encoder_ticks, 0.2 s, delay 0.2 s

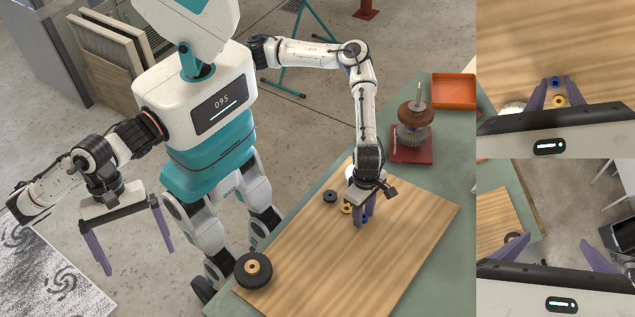R joints 144 81 -99 112 98 -116 54, 367 -443 340, 31 -14 -94, -42 -91 0, 128. L joints 99 21 -116 76 104 -70 51, 540 130 26, 0 0 -100, 0 -100 0, 44. Torso joints 381. Camera 982 -548 1166, -57 39 -72, 68 72 -15
3683,2967,916,3323,3161,731,2664,128,3171,2289,731,2912,3230,1247,2624,44,381

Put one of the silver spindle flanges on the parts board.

3683,2967,916,3323,3161,731,2665,128,3188,2297,742,2919,3238,1227,2622,44,381
